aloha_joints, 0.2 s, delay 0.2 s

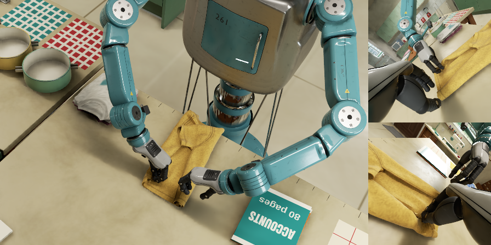R joints 84 7 -120 55 -39 33 110, 521 14 802, 0 2 -100, 7 100 2, 0, tips 13 41 125, 20 47 124, 3 50 126. L joints 67 38 -75 70 114 -52 -69, 540 152 860, 3 -17 -98, -18 97 -17, 28, tips 15 -25 124, 21 -68 125, 4 -68 125. Torso joints 323. Base. Camera 1328 477 2166, -57 -29 -77, -54 84 9
[1.161, 0.664, -1.311, 1.218, 1.982, -0.914, -1.196, 0.29, 0.015, -0.025, 0.124, 0.021, -0.068, 0.125, 0.004, -0.068, 0.125, 1.462, 0.130, -2.087, 0.964, -0.680, 0.575, 1.928, 0.00, 0.013, 0.041, 0.125, 0.020, 0.047, 0.124, 0.003, 0.050, 0.126, 0.323, 0.000, 0.000, 0.000]

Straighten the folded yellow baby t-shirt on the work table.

[1.161, 0.664, -1.311, 1.218, 1.982, -0.914, -1.197, 0.29, 0.015, -0.026, 0.124, 0.021, -0.067, 0.125, 0.004, -0.068, 0.125, 1.546, 0.150, -2.164, 1.078, -0.682, 0.456, 2.099, 0.00, 0.018, 0.070, 0.112, 0.019, 0.031, 0.116, 0.004, 0.041, 0.121, 0.323, 0.000, 0.000, 0.000]
